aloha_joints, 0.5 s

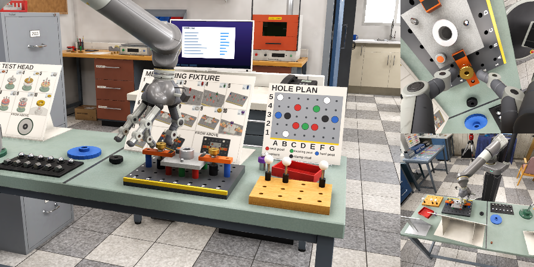R joints -41 56 -46 89 24 71 138, 638 103 88, -9 -1 -100, -99 -6 9, 36, tips 0 -31 176, 30 123 158, 0 28 178, -30 123 159. Torso joints 863. Base. Camera -62 -912 440, 62 74 -26, 77 -64 1
[-0.709, 0.972, -0.808, 1.558, 0.423, 1.239, 2.400, 0.24, 0.000, -0.031, 0.176, 0.030, 0.123, 0.158, 0.000, 0.028, 0.178, -0.030, 0.123, 0.159, 0.863, 0.000, 0.000, 0.000]

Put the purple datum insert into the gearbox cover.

[-0.753, 0.891, -0.796, 1.515, 0.294, 1.301, 2.276, 0.24, 0.000, -0.031, 0.176, 0.030, 0.125, 0.156, 0.000, 0.028, 0.178, -0.030, 0.124, 0.158, 0.863, 0.000, 0.000, 0.000]
